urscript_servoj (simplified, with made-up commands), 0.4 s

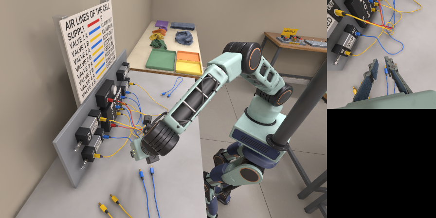R joints -66 53 20 67 -49 77 119, 315 554 129, 50 -20 -84, -37 -93 1, 25. Torso joints 389. Base. Camera 3 850 692, 46 -63 -62, -76 -64 8
servoj([-1.1494, 0.9228, 0.3473, 1.1682, -0.8602, 1.3368, 2.0771])
rq_move(208)
set_torso([0.389])
set_base([0.000, 0.000, 0.0000])

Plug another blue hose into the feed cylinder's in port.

servoj([-1.2167, 1.0989, 0.3554, 0.9958, -0.8429, 1.4188, 2.2327])
